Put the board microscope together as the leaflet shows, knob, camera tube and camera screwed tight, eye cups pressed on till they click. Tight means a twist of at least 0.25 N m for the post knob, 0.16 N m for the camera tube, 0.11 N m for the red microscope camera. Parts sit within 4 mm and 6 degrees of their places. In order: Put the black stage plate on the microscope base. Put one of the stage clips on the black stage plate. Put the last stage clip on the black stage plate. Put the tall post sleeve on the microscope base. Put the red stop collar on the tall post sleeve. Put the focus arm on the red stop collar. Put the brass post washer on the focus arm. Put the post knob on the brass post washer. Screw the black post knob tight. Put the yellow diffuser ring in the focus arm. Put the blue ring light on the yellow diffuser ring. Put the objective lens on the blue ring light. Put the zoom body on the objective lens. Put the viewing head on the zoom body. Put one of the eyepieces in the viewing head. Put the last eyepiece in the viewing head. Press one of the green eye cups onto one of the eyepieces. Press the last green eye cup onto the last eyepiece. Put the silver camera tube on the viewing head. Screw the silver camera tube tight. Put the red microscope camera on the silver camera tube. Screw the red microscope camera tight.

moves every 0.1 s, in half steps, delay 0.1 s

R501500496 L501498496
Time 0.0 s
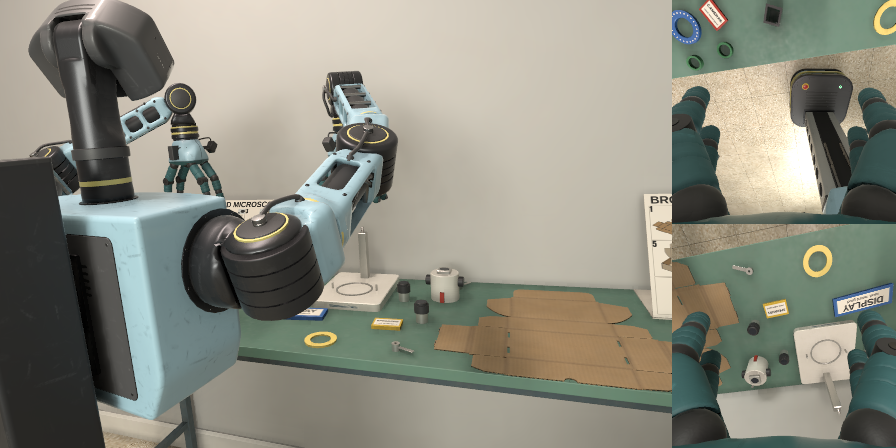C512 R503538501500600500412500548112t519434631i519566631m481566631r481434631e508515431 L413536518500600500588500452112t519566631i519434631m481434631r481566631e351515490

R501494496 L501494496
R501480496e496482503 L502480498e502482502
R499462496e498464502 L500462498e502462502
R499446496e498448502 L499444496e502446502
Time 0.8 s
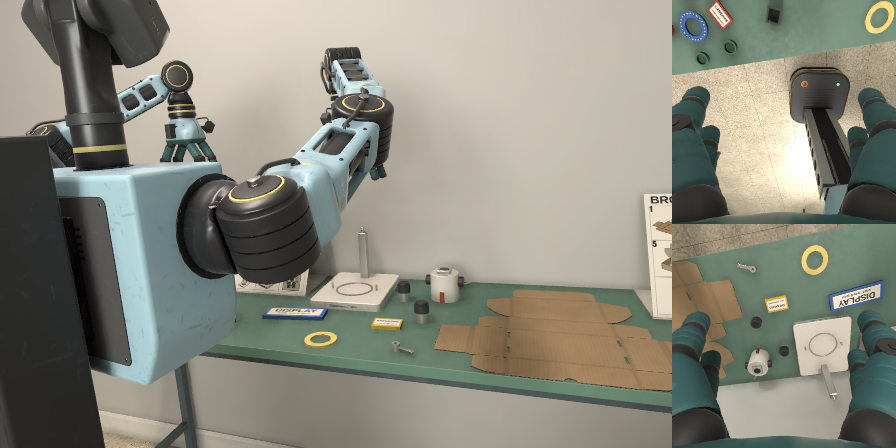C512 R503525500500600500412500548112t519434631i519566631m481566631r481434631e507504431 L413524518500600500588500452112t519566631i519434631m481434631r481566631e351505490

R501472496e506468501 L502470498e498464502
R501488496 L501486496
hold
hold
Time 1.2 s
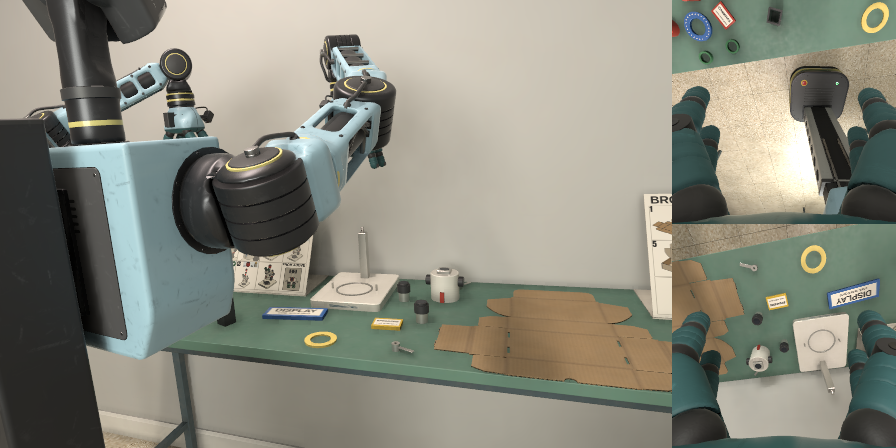C512 R503521501500600500412500548112t519434631i519566631m481566631r481434631e508497431 L413519518500600500588500452112t519566631i519434631m481434631r481566631e351498490

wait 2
R499498496
R496496501505498503500
R491492508511494506500
R485488517520490511500e514492489
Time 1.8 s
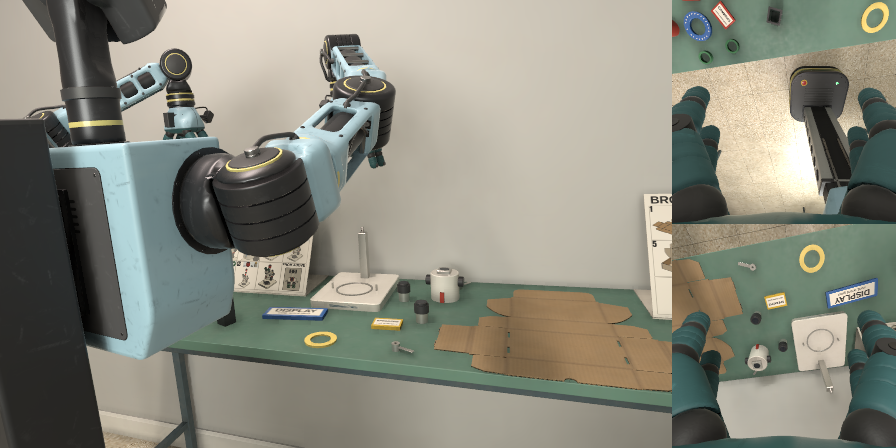C512 R503520501499600501412499547112t519434631i519566631m481566631r481434631e508497431 L413519518500600500588500452112t519566631i519434631m481434631r481566631e351498490

R473482523529486515500e525486482
R464476528536484522500e532484474
R450468529541480530500e537484469
R438462527545480539500e544484462
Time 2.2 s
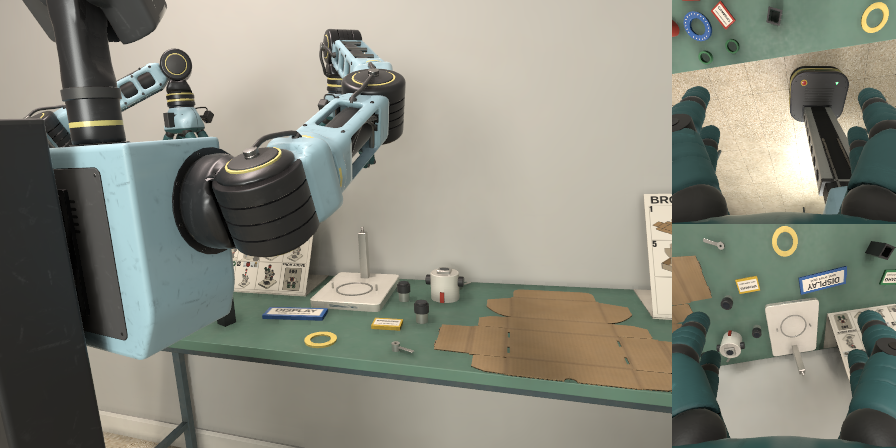C512 R497517507489598518409482538112t519434631i519566631m481566631r481434631e512495428 L413519518500600500588500452112t519566631i519434631m481434631r481566631e351498490

R426454518546480547500e549482455
R420446509548484557500e556484446
R418438497546490567500e558486437
R425432486542498578500e561488429
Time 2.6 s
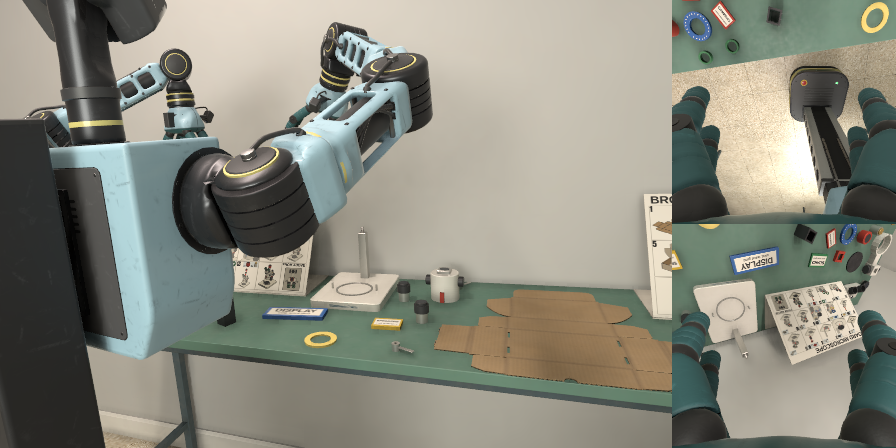C512 R483509511460582541416450519112t519434631i519566631m481566631r481434631e520492420 L413519518500600500588500452112t519566631i519434631m481434631r481566631e351498490

R440424480535510589500e560492421
R466420477529524599500e558496413
R497418482522540606500e554500412
R533418490516554607500e546502413
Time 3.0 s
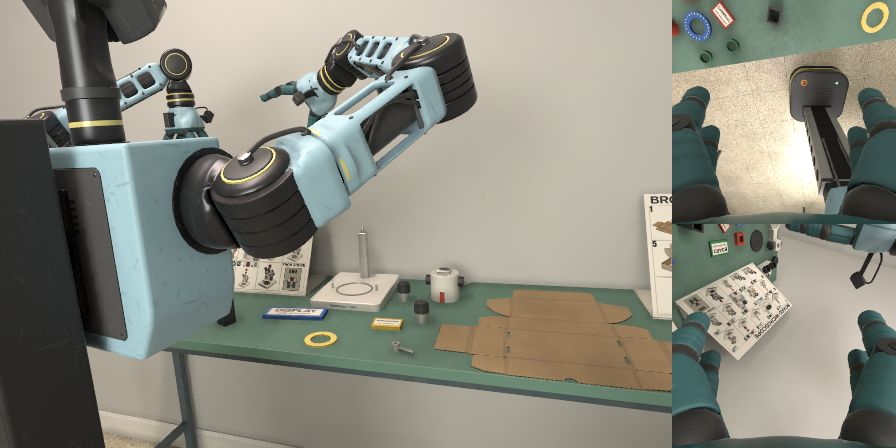C512 R472495509431541559455411509112t519434631i519566631m481566631r481434631e531489406 L413519518500600500588500452112t519566631i519434631m481434631r481566631e351498490

R563422504511566604500e534502425
R586432514505578590500e521498442
R595452521496586574500e508490460
R588474516485586553500e494480479
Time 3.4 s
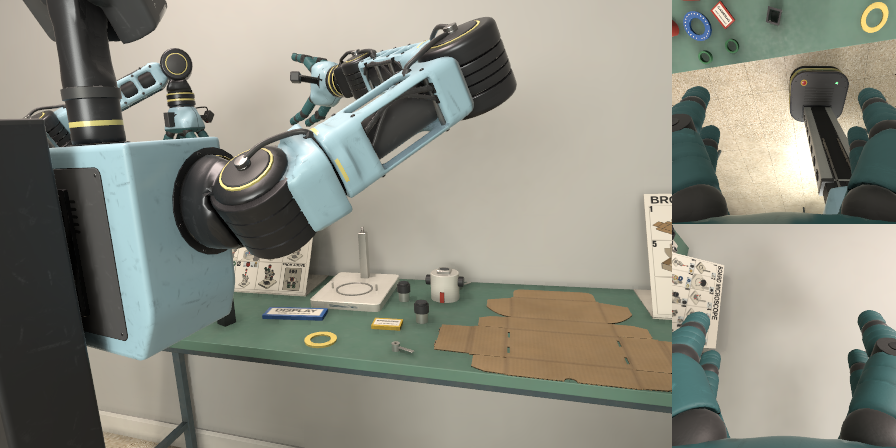C512 R484480511450499587517402508112t519434631i519566631m481566631r481434631e537488392 L413519518500600500588500452112t519566631i519434631m481434631r481566631e351498490

R576512506467584532500e485472492
R559548486448578515500e478466502
R548582460431568501500e476466504
R544610426414558492500e480470499
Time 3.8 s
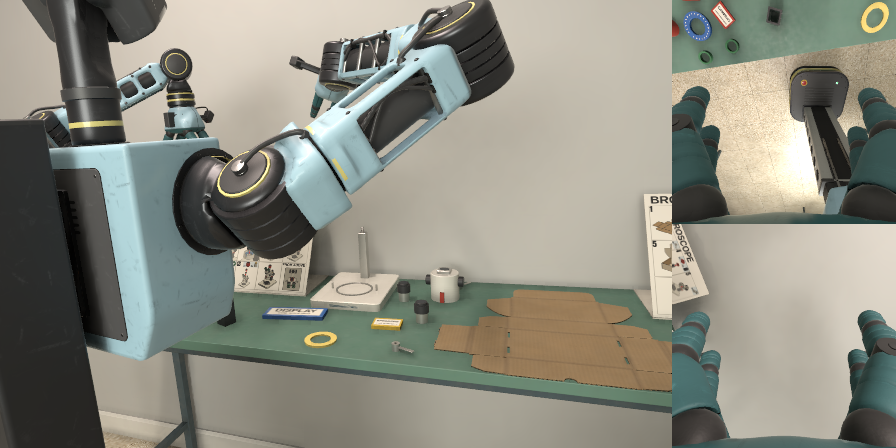C512 R498483512497512599541409512112t519434631i519566631m481566631r481434631e535484389 L413519518500600500588500452112t519566631i519434631m481434631r481566631e351498490

R549632392400546486500e489480494
R552640362392534484500e500492488
R554634339388520486500e509504480
R552618327391508492500e516516477
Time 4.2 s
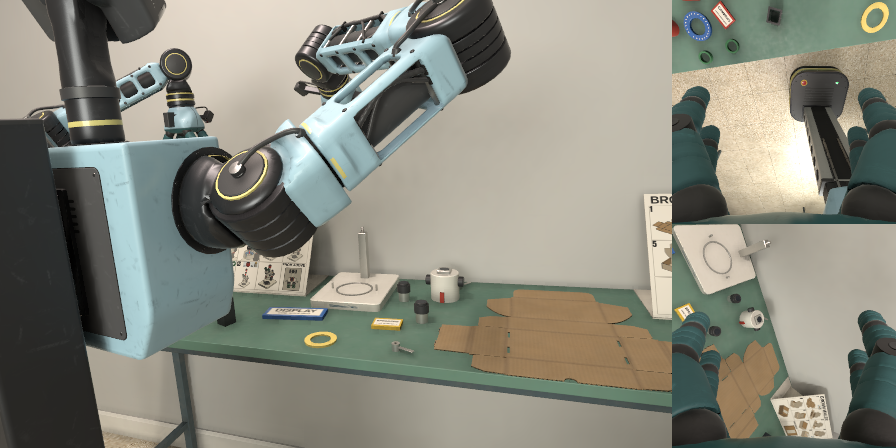C512 R508507493524562574541424550112t519434631i519566631m481566631r481434631e534481387 L413519518500600500588500452112t519566631i519434631m481434631r481566631e351498490

R546598326396498499500
R537578334405492504500
R527560349416488508500
R521542371429486510500
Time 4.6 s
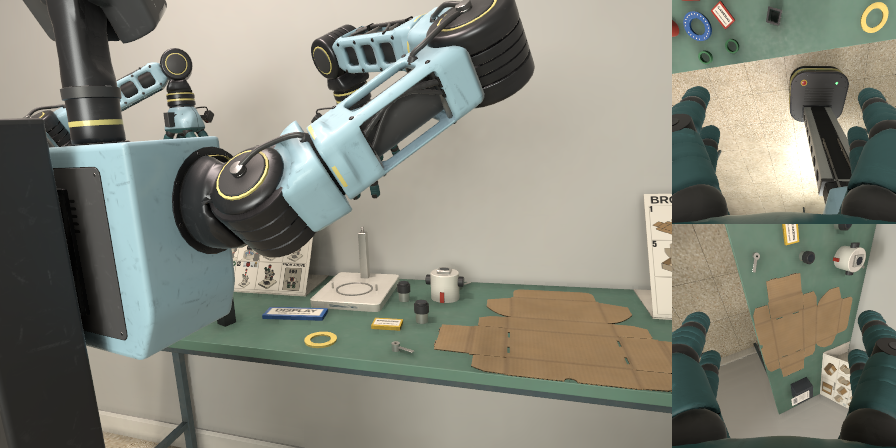C512 R516525462524593528539464585112t519434631i519566631m481566631r481434631e538485381 L413519518500600500588500452112t519566631i519434631m481434631r481566631e351498490

R513526396443486512500
R507516424457488509500
R504508451473492507500
hold
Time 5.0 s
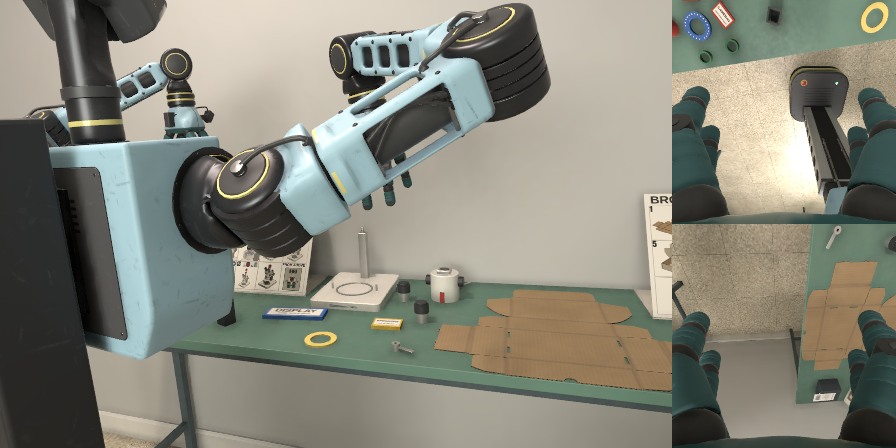C512 R518530445518598499532495594112t519434631i519566631m481566631r481434631e540489377 L413519518500600500588500452112t519566631i519434631m481434631r481566631e351498490

R500500490492500501500
R499500496
hold
hold
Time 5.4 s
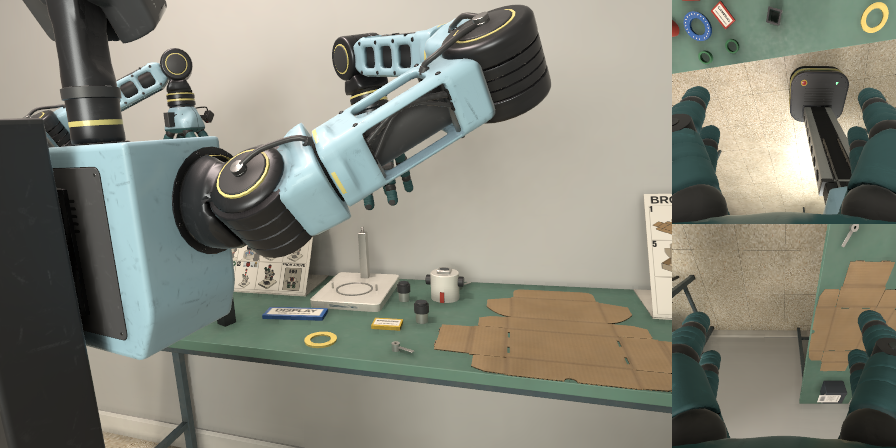C512 R518530443517598494532500595112t519434631i519566631m481566631r481434631e541489377 L413519518500600500588500452112t519566631i519434631m481434631r481566631e351498490

hold
hold
hold
R497498496
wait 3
L499506494502514502500
L498514488502530502500e491494493
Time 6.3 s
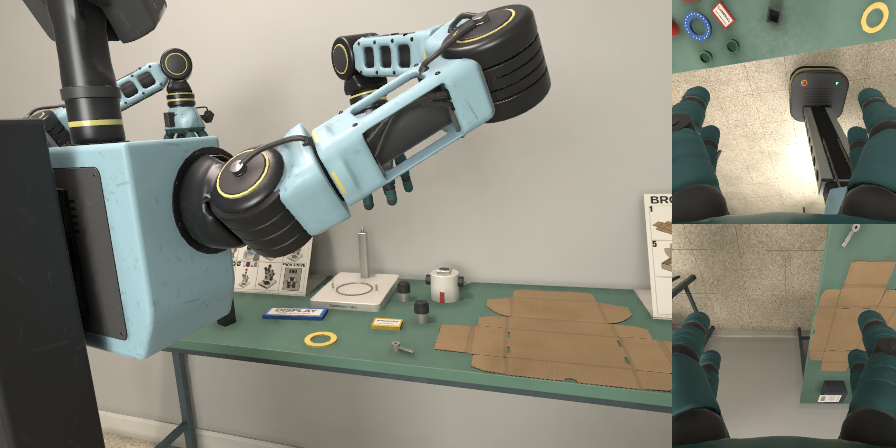C512 R518530442517598494532500595112t519434631i519566631m481566631r481434631e540489377 L413519518500600500588500452112t519566631i519434631m481434631r481566631e351498490

L499524482503548504500e484488489
L498528478503560504500e482492489
L498530474503568504500e485504494
L498528474503572506500e488510498
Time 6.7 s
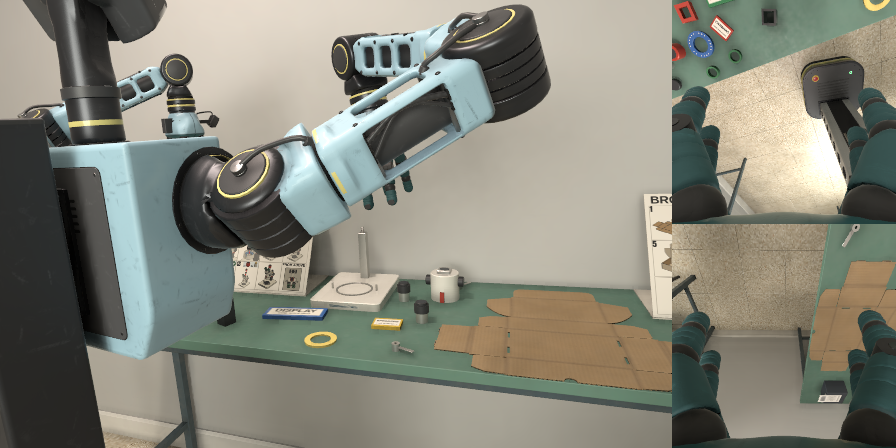C512 R518530442517598494532500595112t519434631i519566631m481566631r481434631e540489377 L413523516498600502573502432112t519566631i519434631m481434631r481566631e348497488

L500522474503572506500
L500516476503572506500
L500512476501572508500
L498508476501572508500
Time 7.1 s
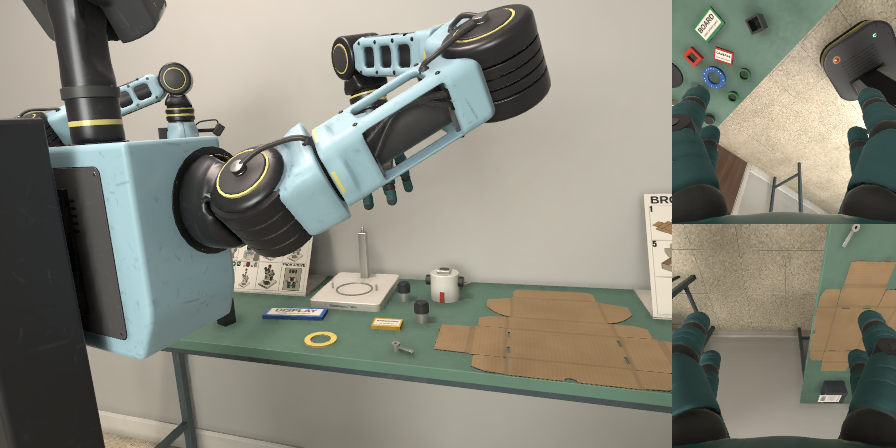C512 R518530442517598494532500595112t519434631i519566631m481566631r481434631e540489377 L413527512496600505536506407112t519566631i519434631m481434631r481566631e346498488

L500504474501572508500
L500504474501572508500
L500502474500570510500e500496498
L498502474500570512500e499484492
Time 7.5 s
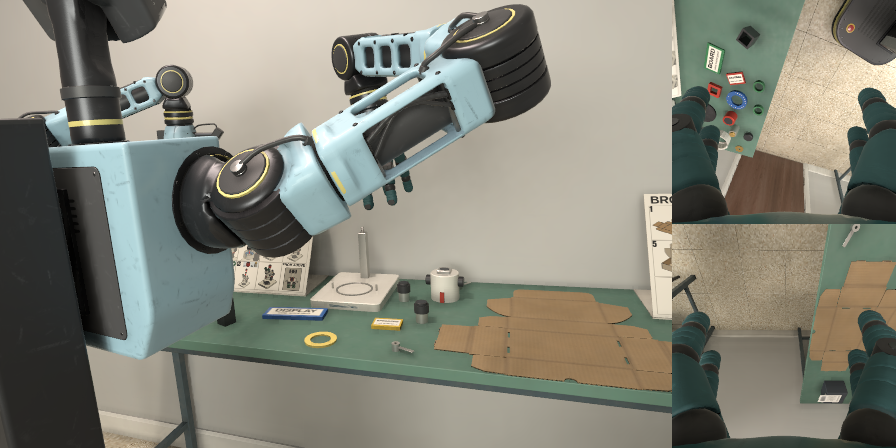C512 R518530442517598494532500595112t519434631i519566631m481566631r481434631e540489377 L413528508495599508491508401112t519566631i519434631m481434631r481566631e346500488

L498502474500570512500e499484492
L500504474500570512500e497492496
L500504476498570511500
L500504478498566511500
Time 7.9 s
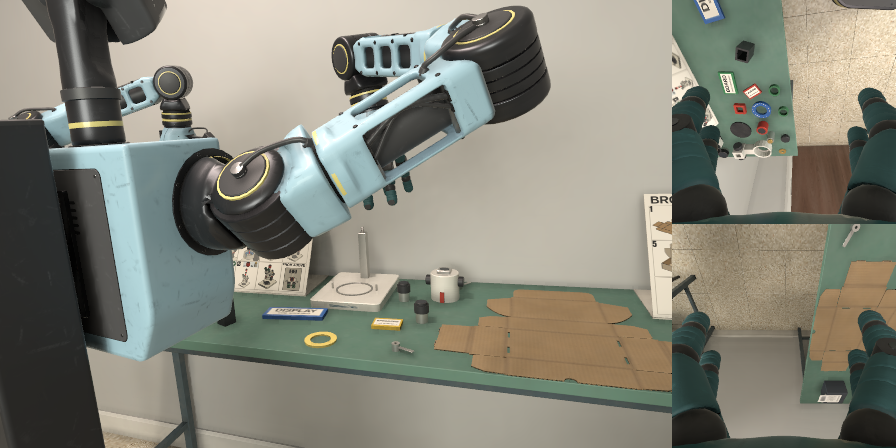C512 R518530442517598494532500595112t519434631i519566631m481566631r481434631e540489377 L413529503492599512450506414112t519566631i519434631m481434631r481566631e345498487

R500500498 L499502482498556511500e502492498
L499500484499542508500e499486494
L498500490499524504500e499486494
hold
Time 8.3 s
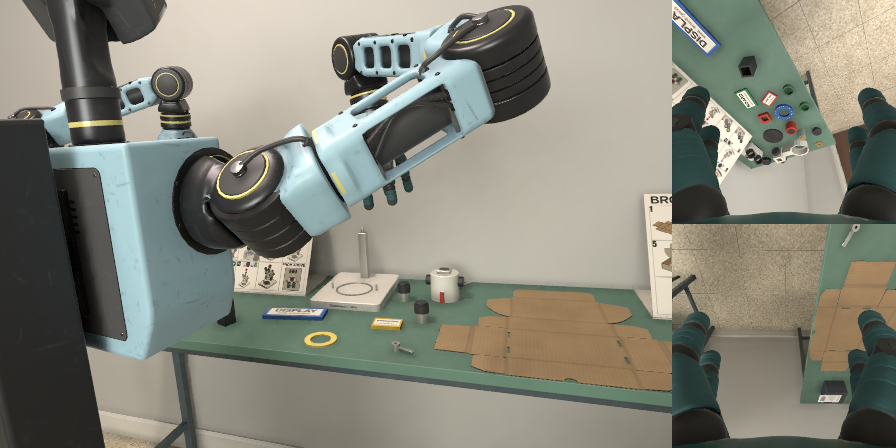C512 R518530442517598494532500595112t519434631i519566631m481566631r481434631e540489377 L413530500490598514422501438112t519566631i519434631m481434631r481566631e345497487

L497500496
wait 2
L500498498
hold
B505498502
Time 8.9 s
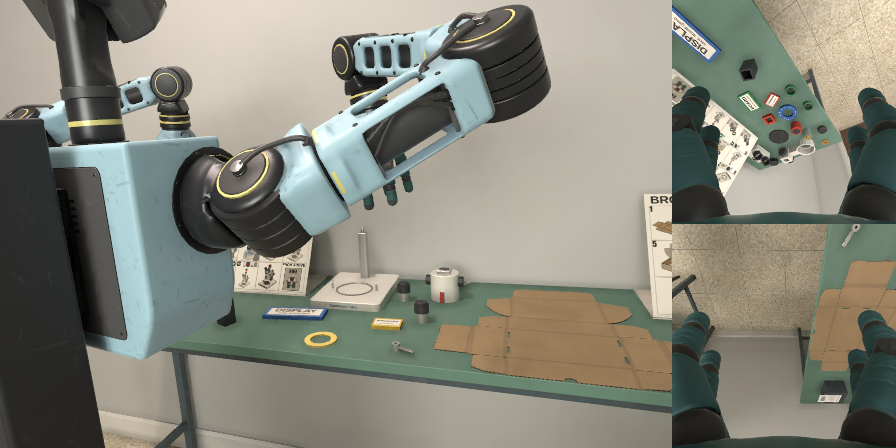C512 R518530442517598494532500595112t519434631i519566631m481566631r481434631e540489377 L413530500490599514419500441112t519566631i519434631m481434631r481566631e345496486

B512496505
B521493509
B530490512
B538488515
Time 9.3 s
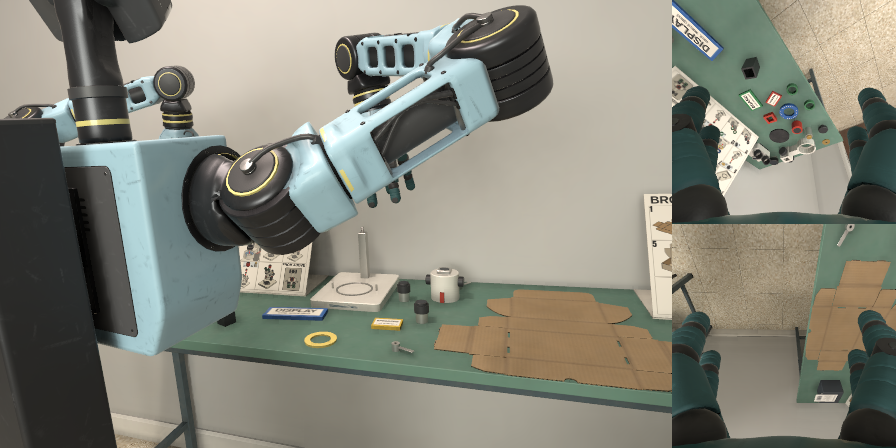C512 R520529447517598495531500595112t519434631i519566631m481566631r481434631e544489382 L414529502490598514420501440112t519566631i519434631m481434631r481566631e347496489

B544486518
B549484520
B553483521
B555483522
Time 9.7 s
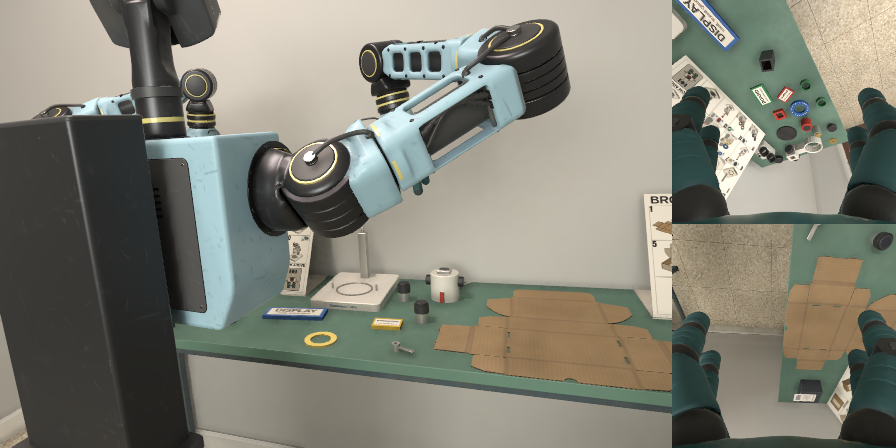C512 R532530466517598495526500597112t519434631i519566631m481566631r481434631e558489402 L423530516489599513423500436112t519566631i519434631m481434631r481566631e356496498

B556483523
B556483523
B554483522
R498498496 B550484520
